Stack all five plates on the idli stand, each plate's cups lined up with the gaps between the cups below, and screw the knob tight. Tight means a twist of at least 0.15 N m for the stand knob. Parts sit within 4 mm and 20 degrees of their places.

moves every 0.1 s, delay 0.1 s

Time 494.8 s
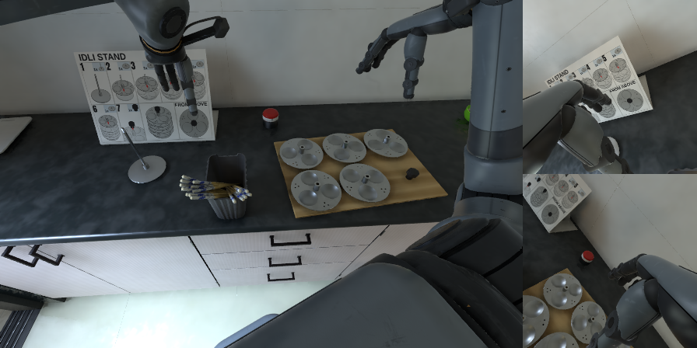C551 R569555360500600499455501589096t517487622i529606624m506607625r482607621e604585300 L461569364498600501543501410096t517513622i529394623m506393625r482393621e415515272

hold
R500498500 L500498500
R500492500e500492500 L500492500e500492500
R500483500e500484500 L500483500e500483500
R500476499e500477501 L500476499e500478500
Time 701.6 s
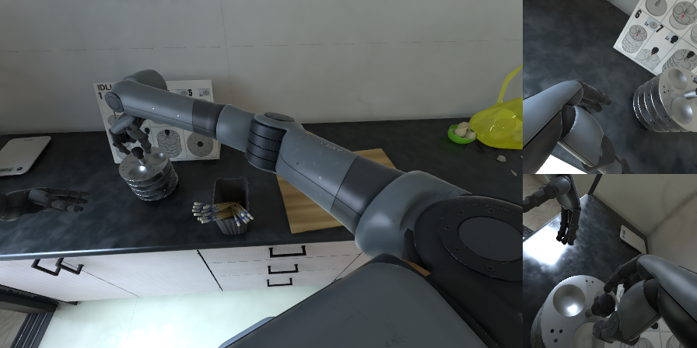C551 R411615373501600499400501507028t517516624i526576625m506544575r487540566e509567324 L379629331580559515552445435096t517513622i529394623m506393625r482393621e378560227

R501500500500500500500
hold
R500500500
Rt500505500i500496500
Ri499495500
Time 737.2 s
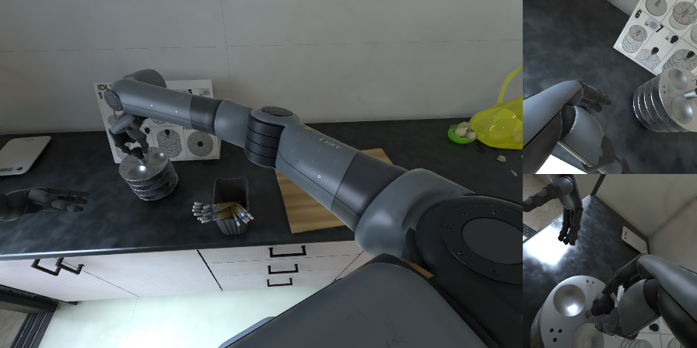C551 R410615373501600500400501506015t517524624i525568626m506543575r487540567e508565324 L379629331580559515552445435096t517513622i529394623m506393625r482393621e378560227

R501499500500502500500i498473489m500500497r500500497
R501499500500505500500m500500497r500500497
R501499500500509500500m500500497r500500497
R501499500500511500500t505525492m500500497r500500497e511501506
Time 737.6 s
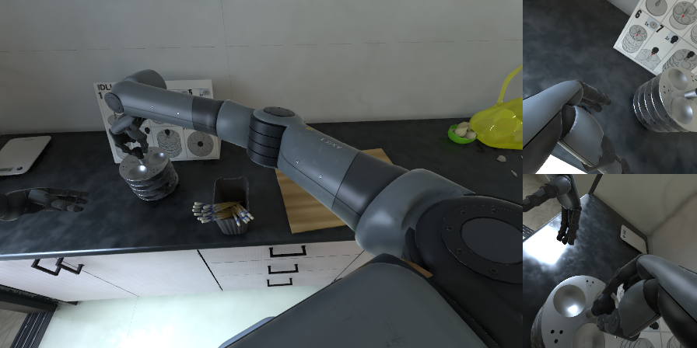C551 R411615372501600499400501509012t515526623i525566625m506544571r487540563e510565325 L379629331580559515552445435096t517513622i529394623m506393625r482393621e378560227

R501499501500513500500
R501499501500513500500t507525492m500500497r500501497
R501499501500513500500
R501500501501513500500m500500497r500501498
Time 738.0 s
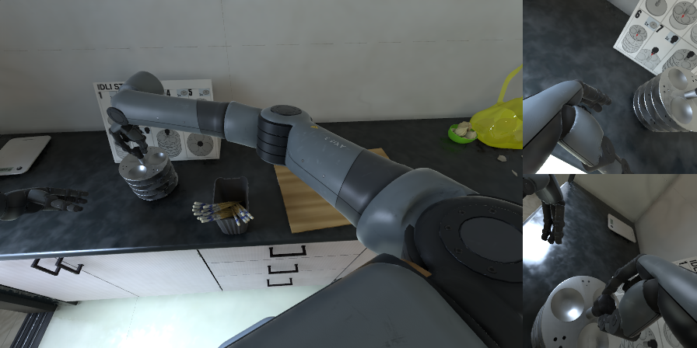C551 R411615372501600499404502527012t514526623i525566625m506544568r487541559e514566327 L379628331580559515552445435096t517513622i529394623m506393625r482393621e378560227

R501500500500514500500
R501499500500514500500m500501498r500501499
R501499500500513500500
R501499500500513500500
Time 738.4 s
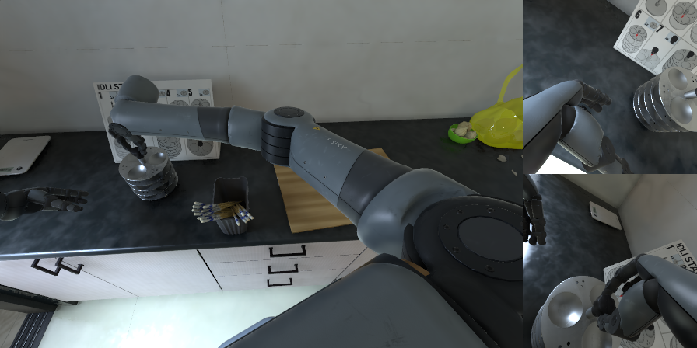C551 R411615372501600499411501546012t515526623i525566625m506544564r487542557e515567328 L379628331580559515552445435096t517513622i529394623m506393625r482393621e378560227

R501499500500513500500
R501499500500513500500
R501499500500513500500
R501499500501514500500t508526492r500501499
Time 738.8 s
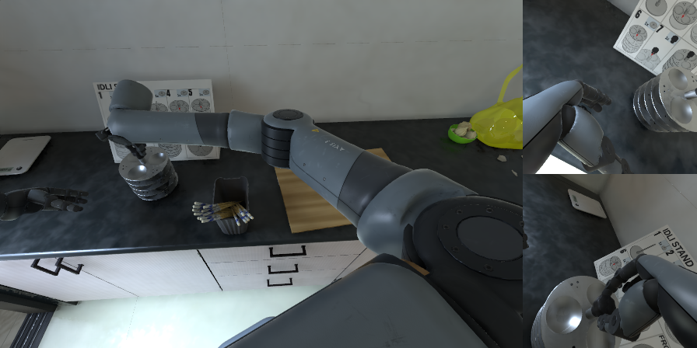C551 R411615371501600499422501562013t514526623i525566625m506545564r487542557e515568327 L379628331580559515552445435096t517513622i529394623m506393625r482393621e378560227

R501499500501513500500
R501499500500513500500e495497498
R501499500500513500500
R502499500500513500500
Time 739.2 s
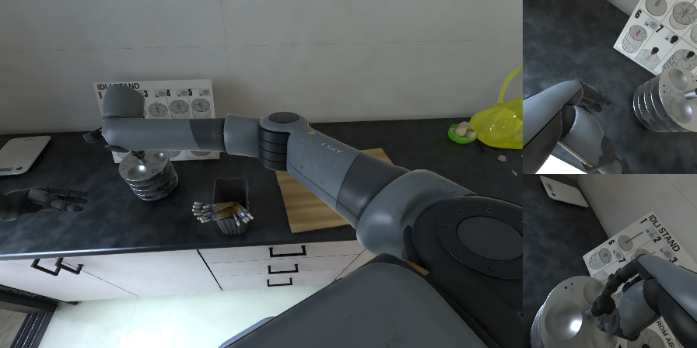C551 R412615371500600499436501577013t515526623i525566625m506545564r486543556e513568326 L379628331580559515552445435096t517513622i529394623m506393625r482393621e378560227

R501499500500514500500
R501499500500514500500
R501499500500513500500
R501499500500513500500
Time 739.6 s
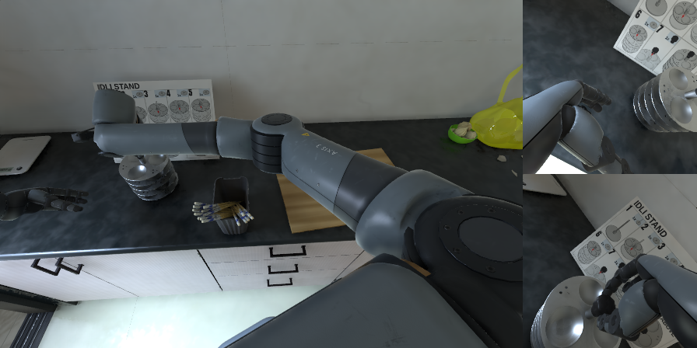C551 R412615370500600499452501588013t515526623i525565625m506545564r486543556e510569324 L379628331580559515552445435096t517513622i529394623m506393625r482393621e378560227

R501499500500514500500
R501499499500514500500t509526491
R501499500500510499500
R501499500501506499500
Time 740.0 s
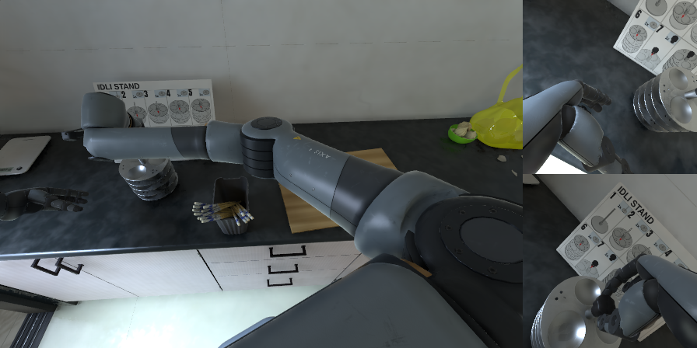C551 R412615370499600498471501596013t515526623i525565625m506545564r486543556e506568321 L379628331580559515552445435096t517513622i529394623m506393625r482393621e378560227

R501499499501505500500
R501499499500505500500
R501499500500505500500
R501499500500505500500
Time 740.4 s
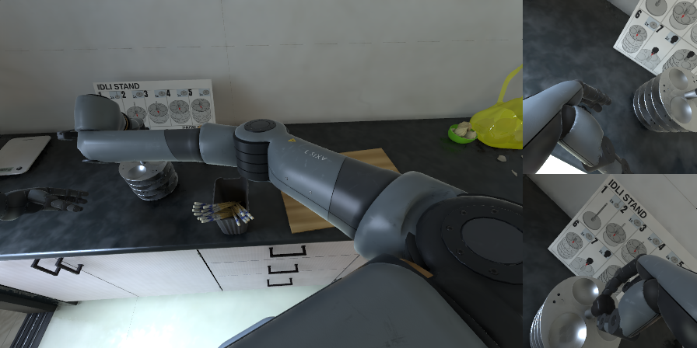C551 R412615369500600499479501598013t516526623i525566625m506545564r486543556e503568319 L379628331580559515552445435096t517513622i529394623m506393625r482393621e378560227

R501499499500504500500
R501499499500503500500
R501499500500503500500
R501499499500503500500
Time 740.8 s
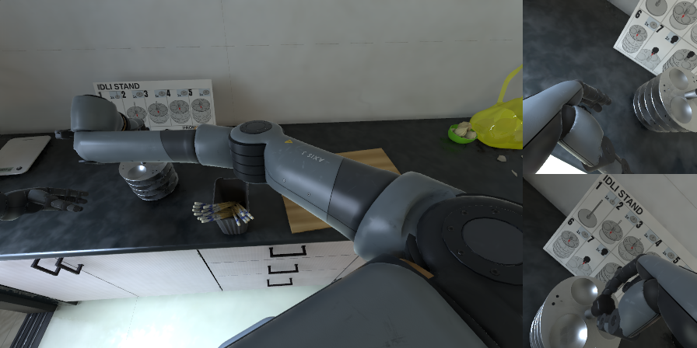C551 R412615369500600499484501599013t516526623i525566625m506545564r486543556e502568318 L379628331580559515552445435096t517513622i529394623m506393625r482393621e378560227

R501499499500503500500
hold
R501499499500502500500
hold
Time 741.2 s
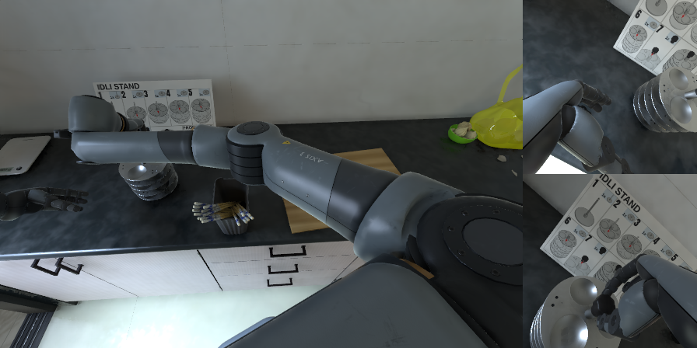C551 R412615369500600499487501599013t516526623i525566625m506545564r486543556e501568317 L379628330580559515552445435096t517513622i529394623m506393625r482393621e378560227

hold
Rt506516496i499484495
Rt501503499i500497499
Rt500499500i500501500
Rt500498500i500501500
Rt500498500i500501500
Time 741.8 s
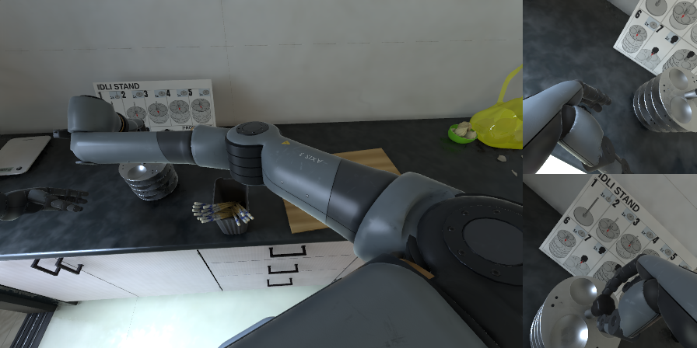C551 R412615369500600499488501599015t515525623i525567625m506545564r486543556e501568317 L379628331580559515552445435096t517513622i529394623m506393625r482393621e378560227

Rt500498500i500502500
R500500500t501493500i501507500m500499503r500499503
Rt501492500i501509499m500500506r500499505
Rt501494500i500506500m500500506r500499505
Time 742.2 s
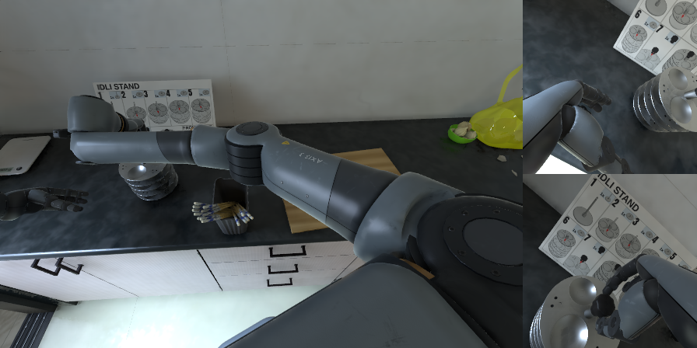C551 R412615369500600499488501599022t516520623i526573625m506544565r486543557e500568317 L379628331580559515552445435096t517513622i529394623m506393625r482393621e378560227

Rm500500506r500499505
R500500500500497500500m500500505r500499505
R500500501500491500500m500500504r500499504
R501500501500484500500r500499503
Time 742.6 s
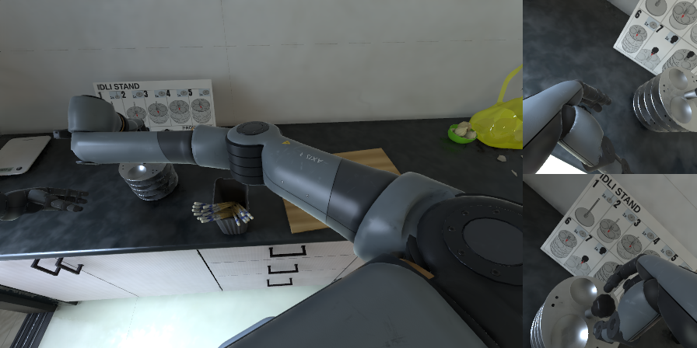C551 R412615369500600499485501599028t516516623i526577625m506544573r487541564e501568318 L379628331580559515552445435096t517513622i529394623m506393625r482393621e378560227

R501499502500476500500e523501518
R500499501500470500500
R500499501499468500500
R500500501499468501500
